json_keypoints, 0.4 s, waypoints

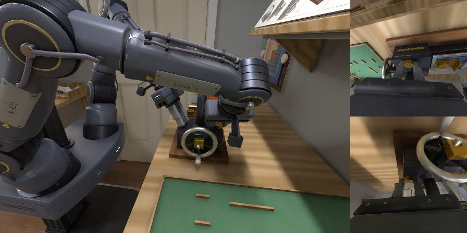R 576 -1 98, -10 67 -73, -99 -14 0, 25. L 464 2 98, 48 -14 -86, 28 96 0, 24. Base. Camera 515 -451 335, -15 89 -44, 99 16 -1
{"right": {"points": [588.6, -82.0, 185.6, 598.9, 2.2, 97.8, 553.9, -4.3, 98.0]}, "left": {"points": [406.2, 18.9, 201.4, 470.3, 23.5, 97.6, 458.1, -18.9, 97.6]}, "base": [0.0, 0.0, 0.000]}

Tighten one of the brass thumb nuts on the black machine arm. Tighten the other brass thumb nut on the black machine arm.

{"right": {"points": [571.2, -82.6, 186.0, 587.3, -1.8, 98.2, 567.4, -0.4, 98.1]}, "left": {"points": [411.3, 30.7, 201.9, 469.0, 11.3, 98.0, 459.6, -6.3, 98.0]}, "base": [0.1, 0.0, 0.000]}
